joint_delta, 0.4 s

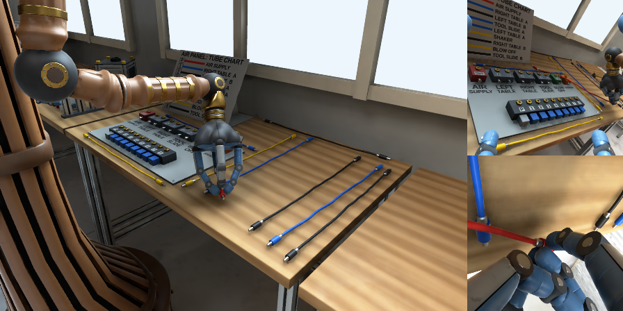R joints -18 -20 20 101 -24 -102 122, 276 -447 44, -34 -49 -80, -46 -66 60, 0, tips 0 33 118, 14 2 180, 0 -2 161, -14 2 180. L joints 13 -56 33 98 126 -90 34, 122 297 244, 84 -55 2, -19 -26 95, 195, tips 0 110 179, 110 0 179, 0 -110 179, -110 0 179. Torso joints 622. Camera -220 -1006 505, 63 64 -44, 72 -70 0

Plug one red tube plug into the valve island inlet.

R504488486556530488480500t500500501i496500498m500497498r504501498
